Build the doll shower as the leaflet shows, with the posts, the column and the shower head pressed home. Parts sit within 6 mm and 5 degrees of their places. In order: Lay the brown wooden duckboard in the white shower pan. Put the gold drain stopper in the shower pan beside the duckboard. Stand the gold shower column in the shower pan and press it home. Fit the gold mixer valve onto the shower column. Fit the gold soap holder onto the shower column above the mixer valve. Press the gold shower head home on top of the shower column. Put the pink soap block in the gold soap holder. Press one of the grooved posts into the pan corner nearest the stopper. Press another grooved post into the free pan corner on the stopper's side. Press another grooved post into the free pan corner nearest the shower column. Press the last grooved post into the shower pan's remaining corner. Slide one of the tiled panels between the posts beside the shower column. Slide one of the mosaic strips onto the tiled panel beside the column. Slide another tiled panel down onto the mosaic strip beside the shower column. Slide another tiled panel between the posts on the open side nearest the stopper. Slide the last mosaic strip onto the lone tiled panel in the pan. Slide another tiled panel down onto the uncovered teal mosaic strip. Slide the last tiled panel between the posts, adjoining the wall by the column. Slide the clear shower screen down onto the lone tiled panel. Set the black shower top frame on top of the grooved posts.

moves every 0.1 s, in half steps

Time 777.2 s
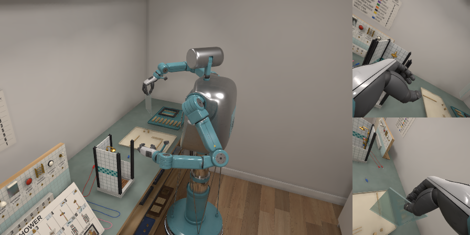C527 R457687703493600498406493468000t515537624i521551626m505553625e546642747 L471713564496526597600500504031t515477625i521430625m504430625e569703529

R489458428498480499500e460476481 Le501500498
R489458428499482502500
R489460428499482502500
R489460428500480500500t503511497i499493497
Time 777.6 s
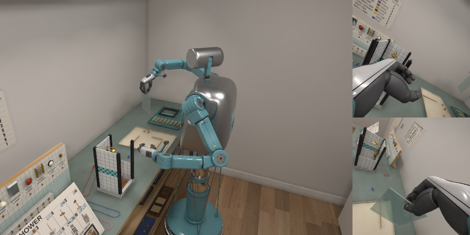C527 R454678686493600496412492453000t515537624i521551626m505553625e537637742 L471713564496526597600500504031t515477625i521430625m504430625e569703528

R489460428500480500500
R489460428500480500500
R490460429500480500500
R490460434500482500500e460478465
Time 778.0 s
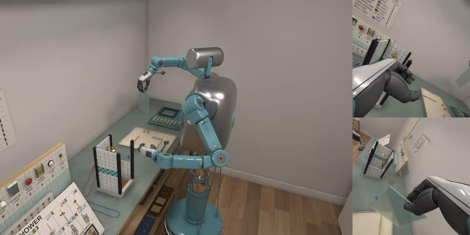C527 R452669671494600495420493441000t516538624i521551626m505553625e527634735 L471713564496526597600500504031t515477625i521430625m504430625e569703528

R491464439498482499500
R492468447499484502500
R495478458500488500500
R495482469500492500500
